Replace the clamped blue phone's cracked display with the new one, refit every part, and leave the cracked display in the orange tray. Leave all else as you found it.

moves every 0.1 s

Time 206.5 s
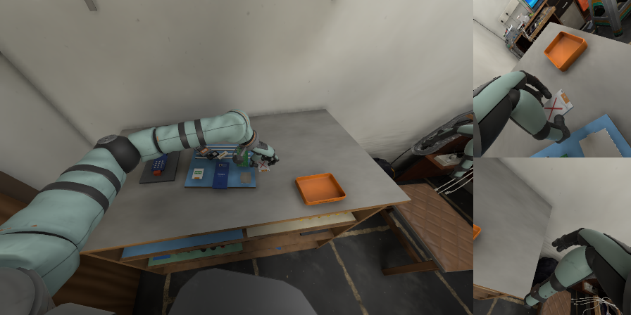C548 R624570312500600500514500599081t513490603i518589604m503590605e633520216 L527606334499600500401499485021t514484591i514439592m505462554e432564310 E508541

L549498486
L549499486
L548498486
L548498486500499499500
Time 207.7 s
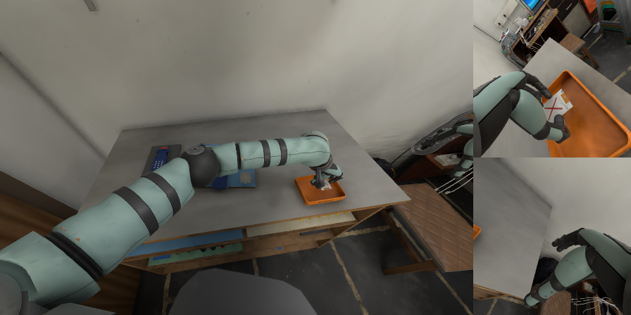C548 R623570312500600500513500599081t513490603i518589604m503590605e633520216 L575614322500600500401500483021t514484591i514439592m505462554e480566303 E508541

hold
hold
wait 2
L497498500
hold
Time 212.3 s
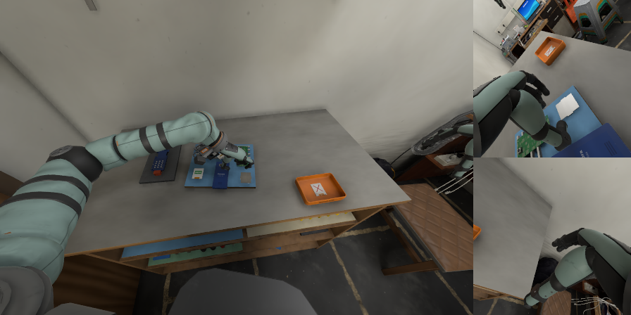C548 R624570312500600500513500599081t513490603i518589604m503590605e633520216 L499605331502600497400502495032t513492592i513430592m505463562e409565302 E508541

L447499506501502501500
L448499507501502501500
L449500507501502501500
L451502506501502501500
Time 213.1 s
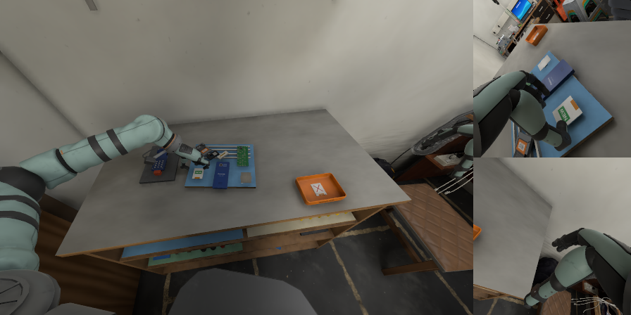C548 R624570312500600500513500599081t513490603i518589604m503590605e634520216 L464612336500600500400500500032t513492592i513430592m505463562e390564287 E508541

L500508499
hold
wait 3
L500499499
hold
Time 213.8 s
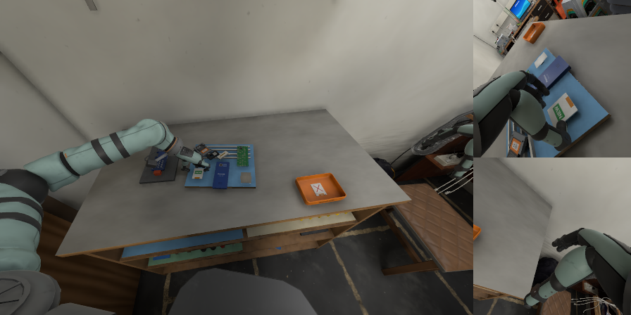C548 R624570312500600500514500599081t513490603i518589604m503590605e634520216 L464615336500600500400500500032t513492592i513430592m505463562e391565287 E508541

hold
L501504500500501500500
L501510501
L500510500
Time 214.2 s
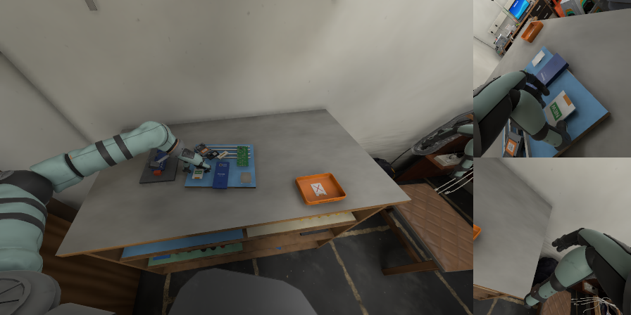C548 R624570312500600500514500599081t513490603i518589604m503590605e634520216 L464618336500600500400500501032t513492592i513430592m505463562e391566287 E508541

L500508499
hold
hold
Lt500497499i500502499
Lt500495499i500505500
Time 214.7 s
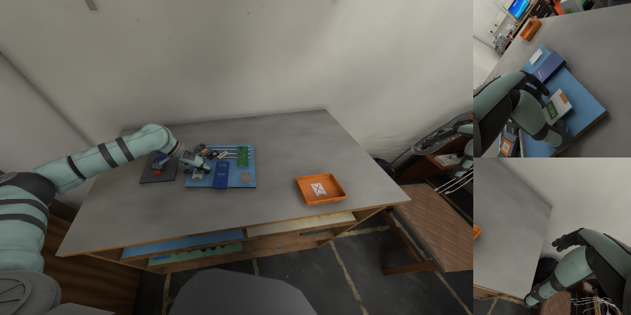C548 R624570312500600500513500599081t513490603i518589604m503590605e634520216 L465620336500600500400500501032t513491592i513431592m505463562e392568287 E508541

Li500504500
Lt501496499i501505500
Lt501495500i501505500
Lt501496500i501505500
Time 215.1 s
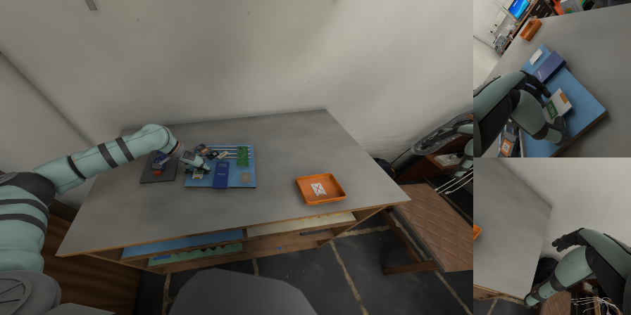C548 R624570312500600500513500599081t513490603i518589604m503590605e634520216 L465620336500600500400500501023t513486591i514437592m505463562e392568287 E508541

Li500505500
Lt500501500i500502499
Lt500499499i501503498m500500498
Lm500500497
Lt500496499i500504499
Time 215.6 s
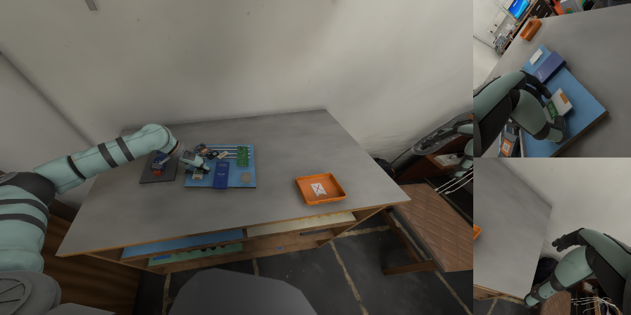C548 R624570312500600500514500599081t513490603i518589604m503590605e634520216 L465620336500600500400500501021t514485590i514439591m505463560e392568287 E508541

L499493499t500496499m500500497
L499486499
L500477500i501505499m500500497
L498471501
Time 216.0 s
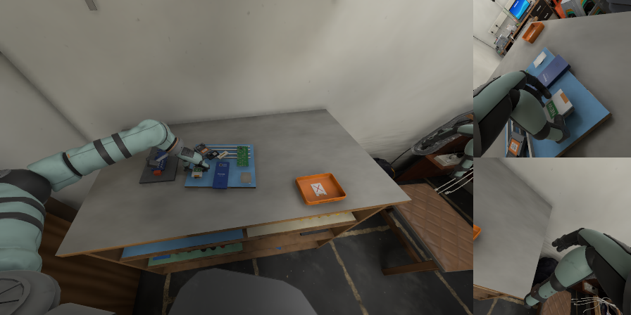C548 R624570312500600500513500599081t513490603i518589604m503590605e634520216 L465614336500600500400500501020t514484590i514439592m505463557e391565287 E508541

L486473507501499500500
L473479515502498500500m500500498
L463488521502498500500
L457496524502497500500
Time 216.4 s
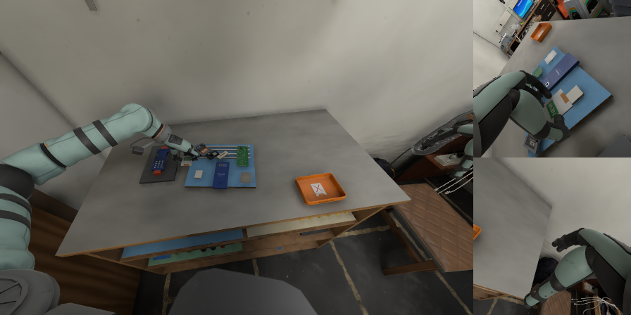C548 R624570312500600500513500599081t513490603i518589604m503590605e634520216 L454605343500600502400500499020t514484591i514439592m505463555e388559286 E508541

L455499525502496500500
L456499526502496500500e500496500
L456499526503497501500
L457500525503497501500
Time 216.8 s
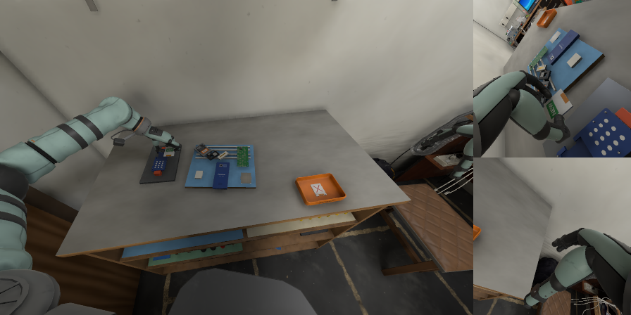C548 R624570313500600500513500599081t513490603i518589604m503590605e634520216 L434606355500600505400500493020t514484591i514439592m505463554e388558285 E508541

L465509520502497501500
L476518514502498501500
L487520507
L495516501
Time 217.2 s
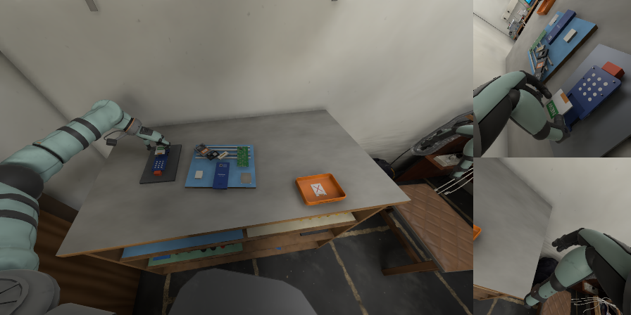C548 R624570312500600500513500599081t513490603i518589604m503590605e634520216 L423613361500600507400500490020t514484591i514439592m505463554e391562287 E508541

L499508499
hold
hold
hold
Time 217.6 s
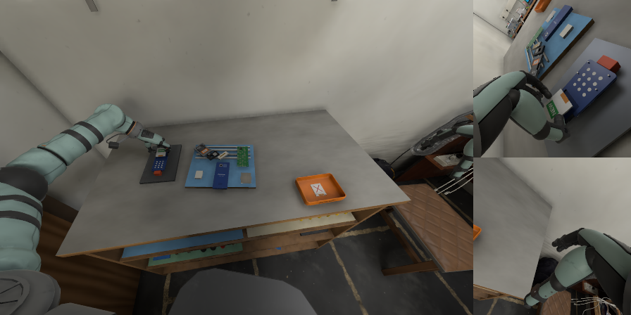C548 R624570312500600500513500599081t513490603i518589604m503590605e634520216 L422615362499600507400500491020t514484591i514439592m505463554e391564287 E508541

L500502499498501497500
L499505499497502495500
L500505499498501496500
L500503498
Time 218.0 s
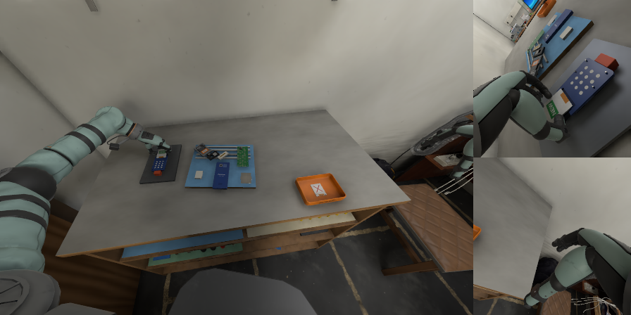C548 R624570312500600500513500599081t513490603i518589604m503590605e634520216 L423617361505600504400505492020t514484591i514439592m505463554e393565289 E508541

L500501496
L500500495499500500500
L500500497496500500500
L500500499494500500500
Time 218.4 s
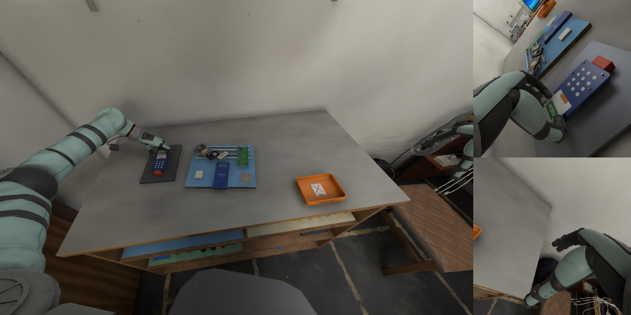C548 R624570312500600500514500599081t513490603i518589604m503590605e634520216 L423618360505600500400505492020t513484591i514438592m505463554e393566289 E508541

L500500500493500499500
L500500500493500499500t500498500i500504499
L501499499495500500500t500499500i500501500
Lt500501500i500499500
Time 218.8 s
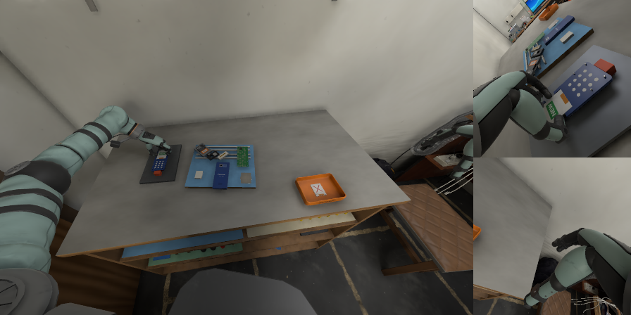C548 R624570312500600500513500599081t513490603i518589604m503590605e634520216 L423619360506599491401505491020t513484591i514439592m505463554e398566293 E508541

Li500498500
Lt500502500i500497500
Lt499503500i500497500
Lt498506500i499494500m500500501
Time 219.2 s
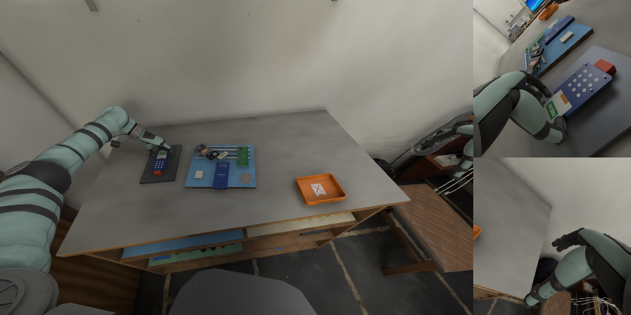C548 R624570312500600500514500599081t513490603i518589604m503590605e634520216 L423619360506599491401505491025t513487591i514435592m505463554e398566293 E508541

Lt499506501i499494500m500501504
Lm500500505
Lm500500505
Lm500500504
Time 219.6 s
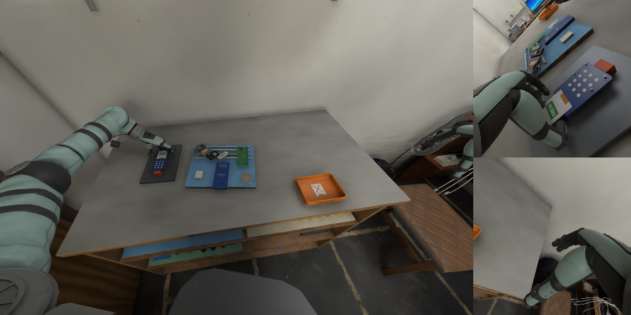C548 R624570312500600500513500599081t513490603i518589604m503590605e634520216 L423619360506599491401505491032t512492592i513430592m505463560e398566293 E508541

L500494499m500500503
L500490500
L500489500
L500490500
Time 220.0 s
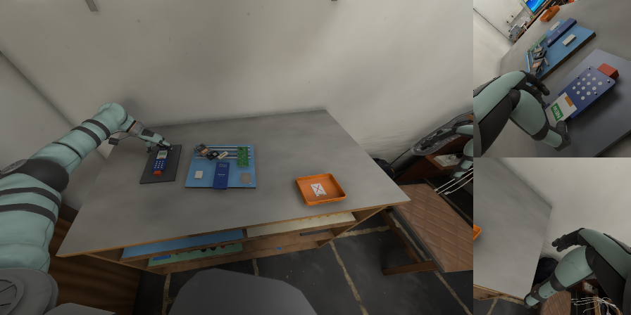C548 R624570312500600500513500599081t513490603i518589604m503590605e634520216 L423615361506599491401505491032t512492592i513430592m505463562e397565293 E508541

hold
L500497499
hold
hold
L501490498
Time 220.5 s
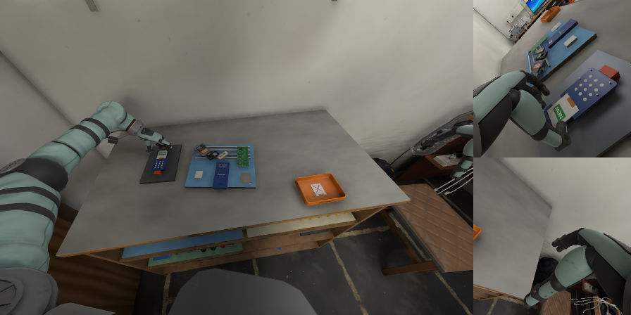C548 R624570312500600500513500599081t513490603i518589604m503590605e634520216 L423614361506599491401505491032t512492592i513430592m505463562e397564293 E508541

L504481497t501501501i500498502
L516478494501501500500
L530480489i500499501
L541488484501501500500e493496496
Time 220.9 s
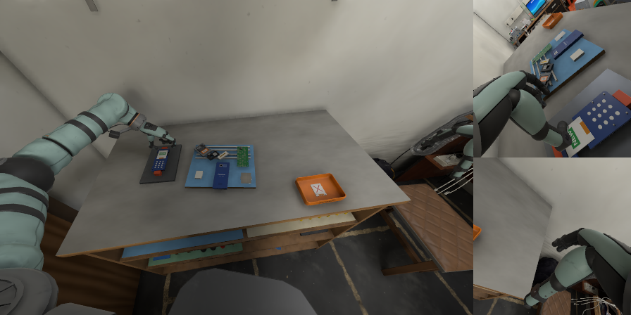C548 R624570312500600500514500599081t513490603i518589604m503590605e634520216 L432606358505600493400504492034t513493593i513428594m505463562e394561291 E508541

L547495483501502500500e497498498
L549498482501502500500
L550499482501502500500
L550499482502502500500
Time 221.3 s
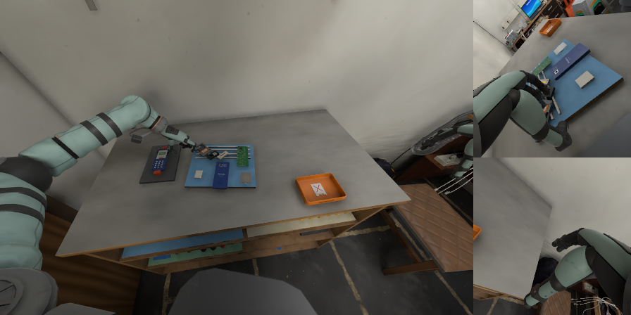C548 R624570312500600500514500599081t513490603i518589604m503590605e634520216 L454605350503600495400503496034t513493593i513428593m505463562e393560291 E508541

L549499482502501500500
L549499482501502500500
L549498483501502500500
L549498483502501500500
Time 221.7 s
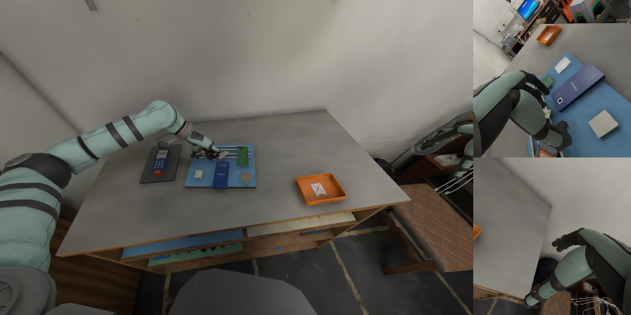C548 R624570312500600500514500599081t513490603i518589604m503590605e634520216 L476605343502600497400502498034t513493593i513428593m505463562e399563295 E508541

L549498482502502500500
L549498482501502501500
L548499483501502501500
L547501483
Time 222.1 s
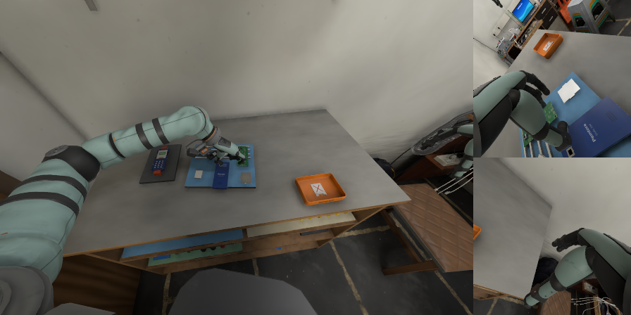C548 R624570312500600500514500599081t513490603i518589604m503590605e634520216 L498606336500600499400500501034t513493593i513428593m505463562e410564302 E508541

L543505484502501500500
L529514489
L514521494
L504521497
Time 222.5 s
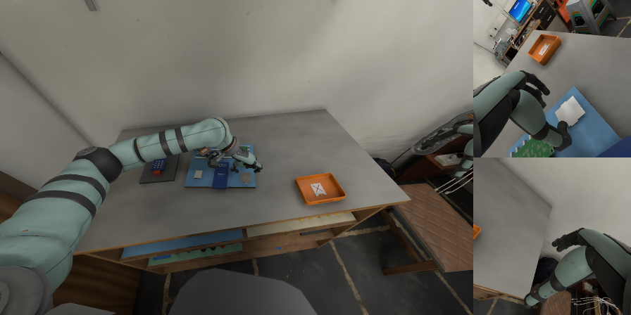C548 R624570312500600500514500599081t513490603i518589604m503590605e633520216 L510613333500600500400500502034t513493593i513428593m505463562e420569306 E508541

L500517498
L498509499
hold
hold
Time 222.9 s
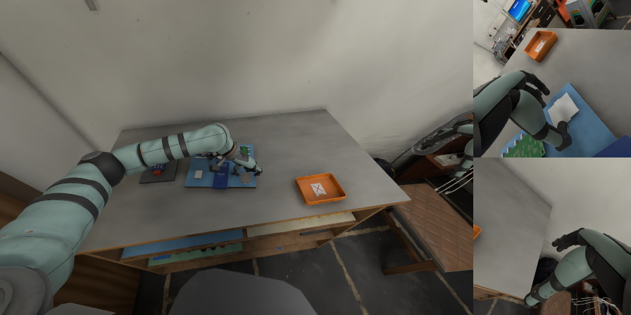C548 R624570312500600500513500599081t513490603i518589604m503590605e633520216 L510617333500600500400500501034t513493593i513428593m505463562e420572305 E508541

L499504499500501500500
L498508499
L498508499
L499506499
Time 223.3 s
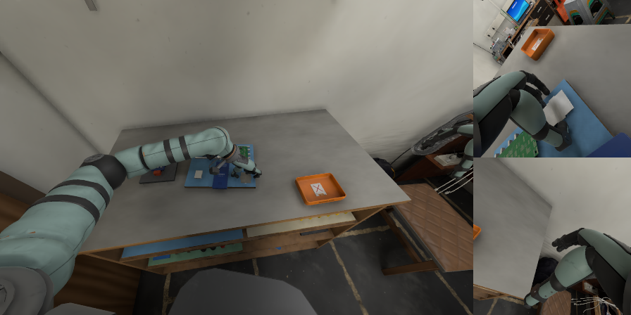C548 R624570312500600500514500599081t513490603i518589604m503590605e633520216 L510620332500600500400500502034t513493593i513428593m505463562e421574304 E508541

L499503499
hold
Lt500497498i500503498
Lt500494498i500505498
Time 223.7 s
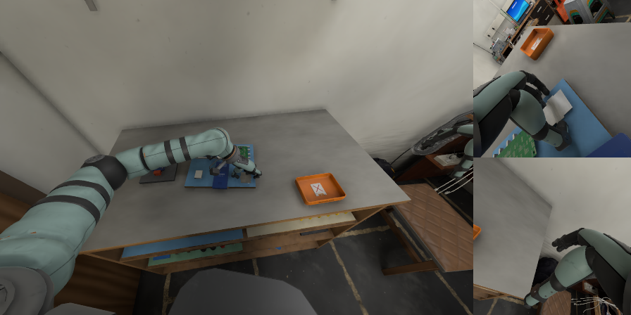C548 R624570312500600500514500599081t513490603i518589604m503590605e633520216 L510621333500600500400500502032t513491592i513430592m505463562e421574304 E508541

hold
Li501504500
Lt501495500i501505500
Li501505500
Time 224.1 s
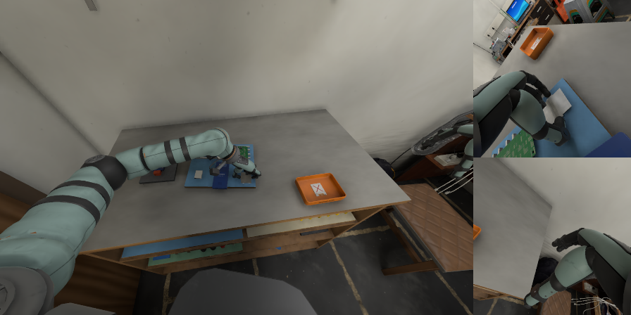C548 R624570312500600500513500599081t513490603i518589604m503590605e633520216 L510621332500600500400500502024t513486591i514436592m505463562e421574304 E508541

Li500505500
Lt500500499i500502499
Lt499498499i500503499m500500497
hold
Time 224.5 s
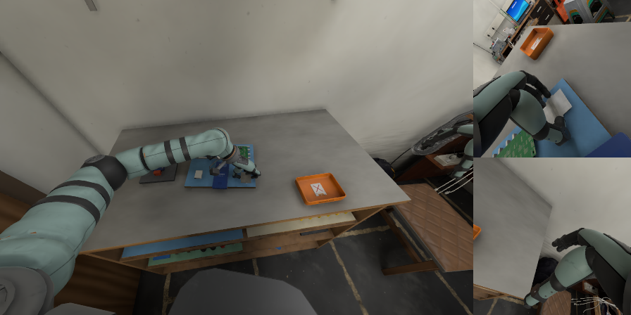C548 R624570312500600500514500599081t513490603i518589604m503590605e633520216 L510621333500600500400500502023t513486590i513437591m505463561e421574304 E508541

L499498500t500496499i501504499
L499493500m500500497
L499486499
L499477499i500504499m500500497
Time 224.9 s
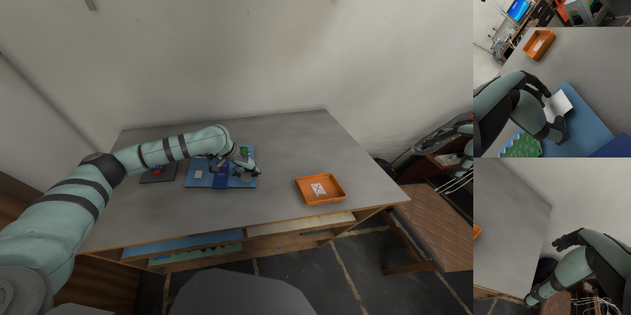C548 R624570312500600500513500599081t513490603i518589604m503590605e633520216 L510617333500600500400500502023t514486591i514436591m505463557e420573304 E508541

L498471500
L488471503m500500498
L476474507500499499500
L464484511501498499500
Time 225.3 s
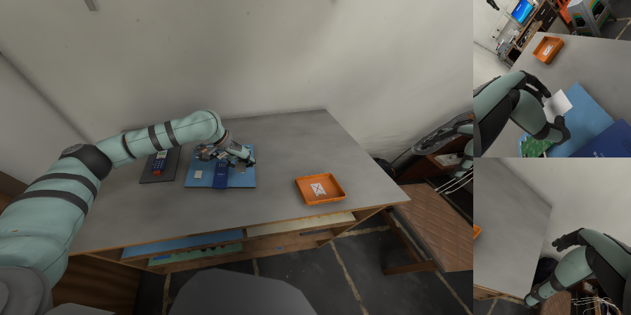C548 R624570312500600500513500599081t513490603i518589604m503590605e633520216 L502606335501600501400501501023t514486591i513436591m505463555e415566305 E508541

L455494514501498500500
L451499515
L450499516501498500500
L451499516
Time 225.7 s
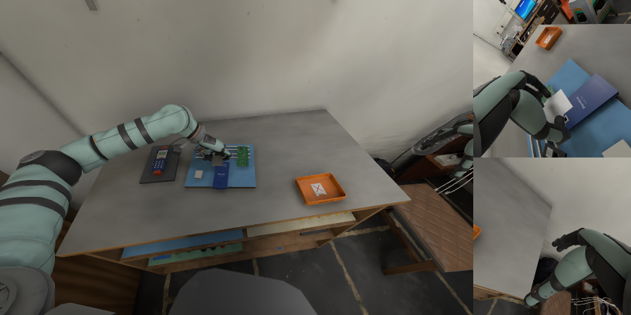C548 R624570312500600500513500599081t513490603i518589604m503590605e634520216 L481605342501600502400501498023t514486591i513436591m505463555e403563298 E508541

L451499515501498501500
L451499515501498501500
L451499516501498500500
L452499516501498500500
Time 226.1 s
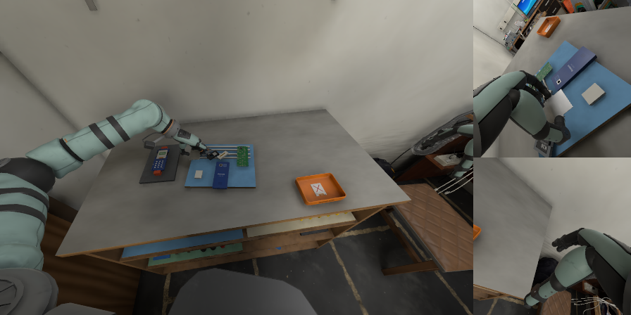C548 R624570312500600500513500599081t513490603i518589604m503590605e634520216 L459605349501600504400501495023t514486591i513436591m505463555e394561291 E508541

L452499516502498501500e489493491
L452499515502498501500
L452499515501498500500
L452499515501498500500
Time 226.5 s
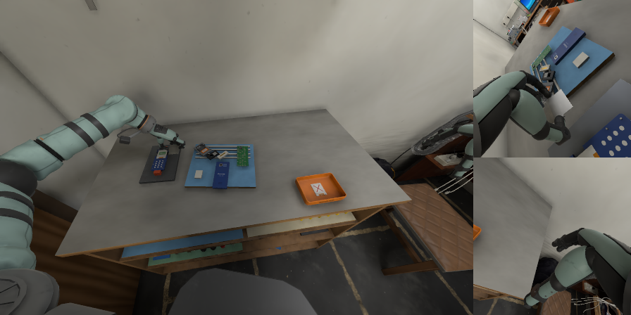C548 R624570312500600500513500599081t513490603i518589604m503590605e634520216 L438605356501600505400501493023t514486591i513436591m505463555e390559287 E508541

L453501515501498501500
L462509512501498501500
L474517508
L486519504
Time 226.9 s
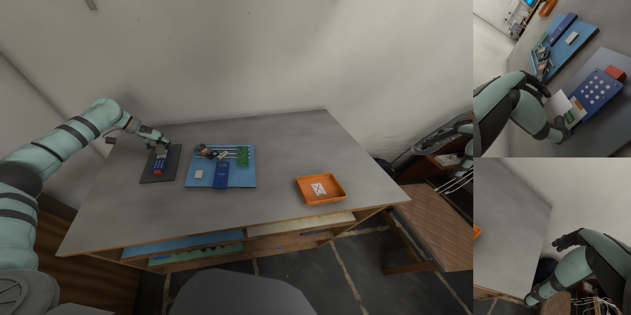C548 R624570312500600500513500599081t513490603i518589604m503590605e634520216 L423611361501600506400501491023t514486591i513436591m505463555e390561287 E508541

L495516501
L500508499
hold
hold
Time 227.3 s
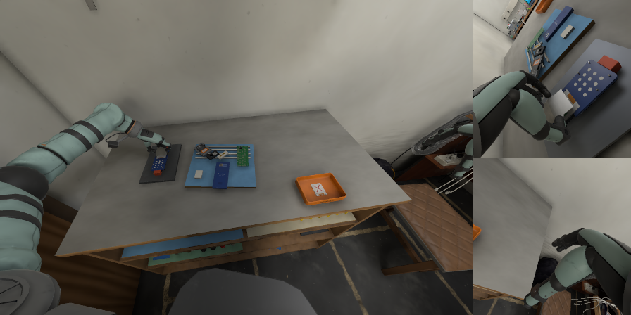C548 R624570312500600500513500599081t513490603i518589604m503590605e634520216 L423614361500600507400501491023t514486591i513436591m505463555e391563287 E508541

hold
L500502498498499500500
L499505498496499499500t499497499m500499499
L499505498497500499500
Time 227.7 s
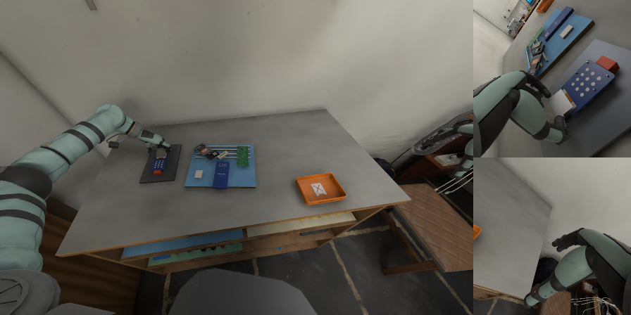C548 R624570312500600500514500599081t513490603i518589604m503590605e634520216 L422616361501600503401501490023t513486591i513436591m505463554e392564288 E508541

L500505498
hold
L500499498
L500498497499500500500
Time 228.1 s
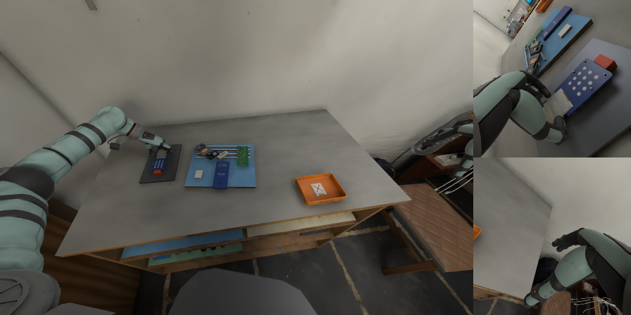C548 R624570312500600500513500599081t513490603i518589604m503590605e634520216 L422617360501600502401501490023t513485591i513436591m505462554e392565288 E508541

L499499497497500500500
L500500498495500500500
L501500499492500499500
L501499499492500499500
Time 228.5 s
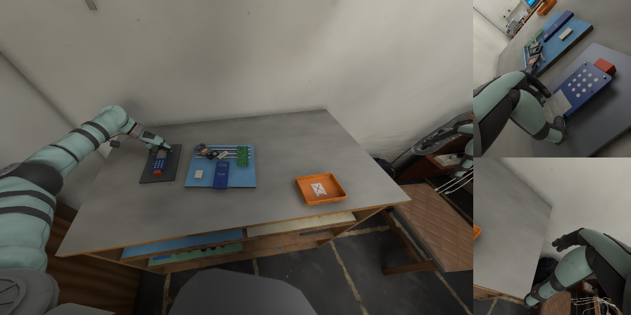C548 R624570312500600500514500599081t513490603i518589604m503590605e634520216 L423618360502600493401501490023t513485590i513436591m505462554e395565291 E508541

L501499499494500500500
L500499499496500500500
hold
hold
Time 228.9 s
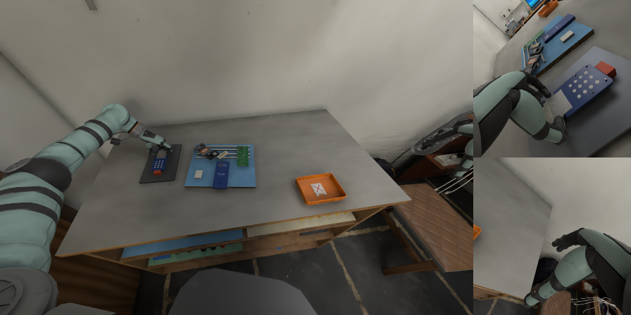C548 R624570312500600500514500599081t513490603i518589604m503590605e634520216 L422618360502599488401501490024t513486591i513436591m505462554e398565294 E508541

Lt500498499i501504499
Lt500499500i500501500
Lt500501500i500499500
Li500498500
Lt499502500i500497500
Lt498504501i499496500m500500501
Lt500506502i499494502m500501504
Lm500501506
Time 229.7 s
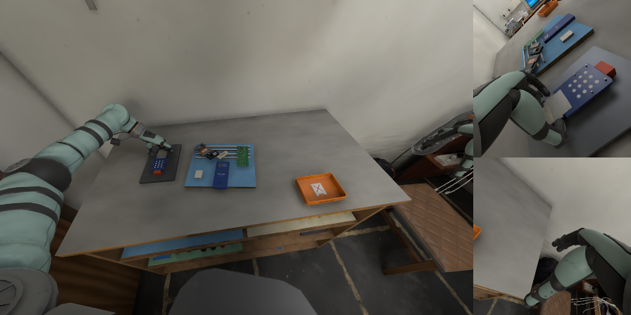C548 R624570312500600500513500599081t513490603i518589604m503590605e634520216 L422618360502599488401501490030t512490591i513431592m505463555e398565294 E508541

Lm500501506
Lm500500504
L499497499
L500494500m500500501
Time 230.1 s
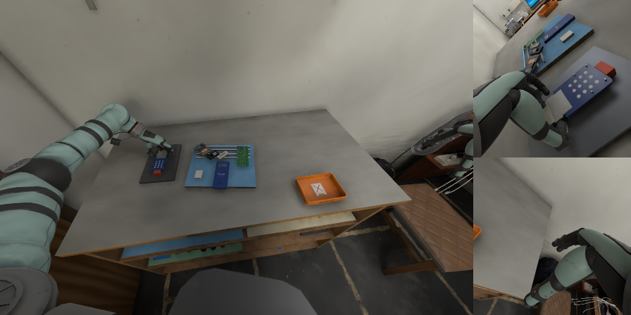C548 R624570312500600500513500599081t513490603i518589604m503590605e634520216 L422618360502599488401501490034t513492592i512429593m505463561e398565294 E508541

L500491500m500500501
L500490500
L500490500
hold
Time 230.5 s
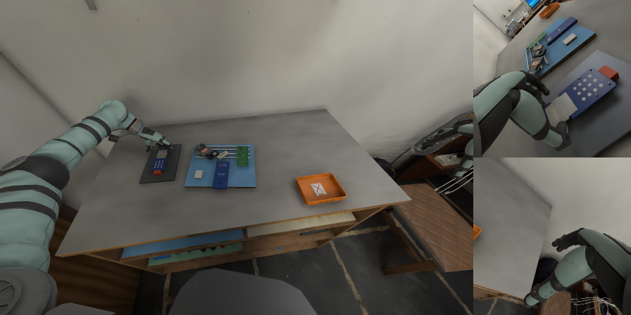C548 R624570312500600500513500599081t513490603i518589604m503590605e634520216 L422614360502599488401501490034t513492592i512429593m505464562e398563294 E508541

L500497499
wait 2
Lt500501501i500499502m500500501
Lt501503506i501495507m500499510
Lt502509510i503489510m499488529
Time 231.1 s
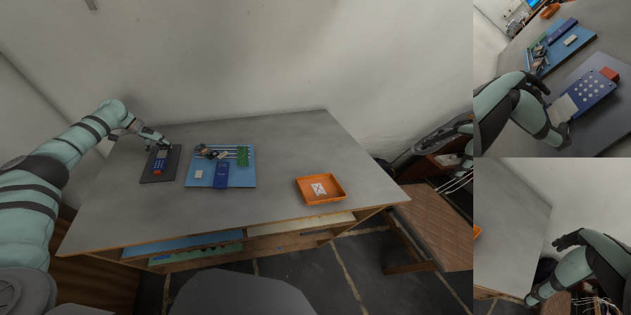C548 R624570312500600500513500599081t513490603i518589604m503590605e634520216 L422614360502599488401501490038t513495596i513424598m505464569e398563294 E508541

Lt501514509i504486508m498469539
Lt501513505i504490504m499452531
Lt499509501i503496501m500463514
Li502499500m500477502
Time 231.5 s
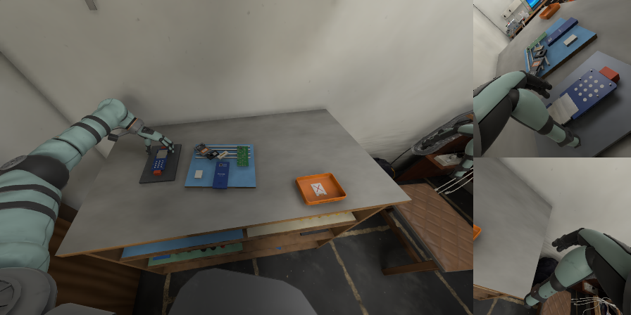C548 R624570312500600500514500599081t513490603i518589604m503590605e634520216 L422614360502599488401501490080t514509603i517412604m504419606e398563294 E508541

Lm500489499
hold
hold
hold
Lm500499500
